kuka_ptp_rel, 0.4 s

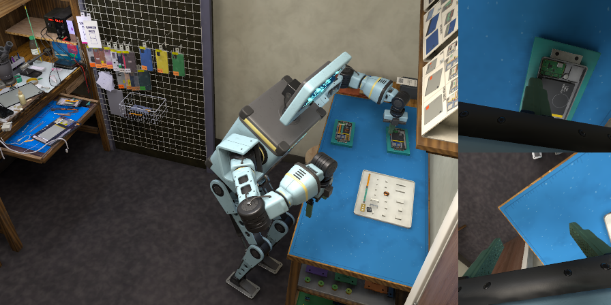R joints 130 51 -77 124 -71 104 -104, 389 -212 1057, 0 0 -100, 0 100 0, 110. L joints 85 94 -64 93 86 -86 -65, 374 635 893, -4 10 -99, 91 42 0, 0. Torso joints 396. Base. Camera 850 -1358 2329, -47 60 -65, 79 61 0

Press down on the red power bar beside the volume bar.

L: PTP_REL {A1 -0.28, A2 -0.17, A3 -0.22, A4 -0.22, A5 -0.08, A6 0.49, A7 -0.02}
